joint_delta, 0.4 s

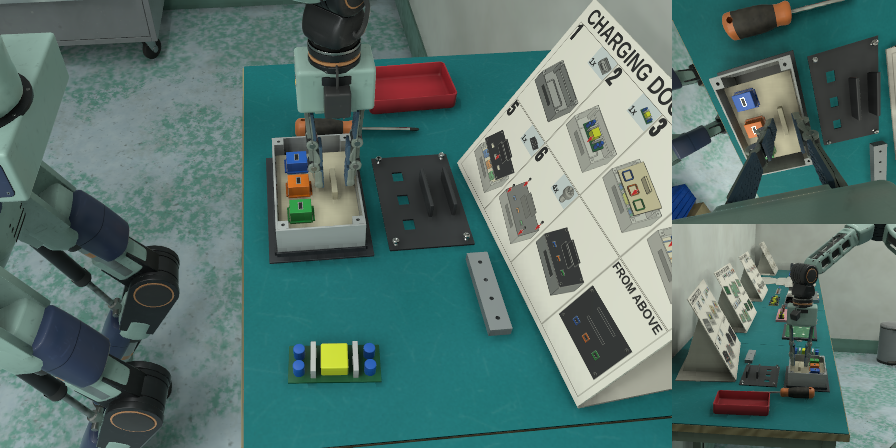R joints 52 58 67 110 -65 61 -46, 490 -38 68, 0 -1 -100, 100 1 0, 30. Torso joints 355. Base. Camera 435 -707 687, 6 67 -74, 100 -8 0

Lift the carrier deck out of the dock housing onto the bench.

R495506489500492492504471 B500500500
